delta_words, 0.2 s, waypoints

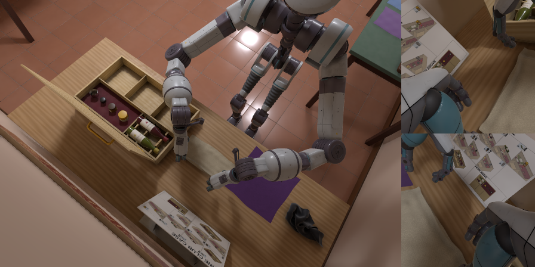R 14 1285 467, 7 98 18, -14 19 -97, 49, tips 21 23 153, 30 93 155, 6 93 155. L 199 1292 304, 15 98 13, 90 -19 40, 52, tips 21 -22 153, 30 -94 154, 6 -94 154. Base. Camera 2197, 7 91 40, 100 -8 0

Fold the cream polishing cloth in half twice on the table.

R right 8 up 7 away 7 tipnear 4 ccw 7 tipleft 2 open 5t500499500i500502500m500502500 L right 5 up 5 tipnear 3 cw 7 tipleft 3 open 5t500502500i500498500m500497500 B500500500
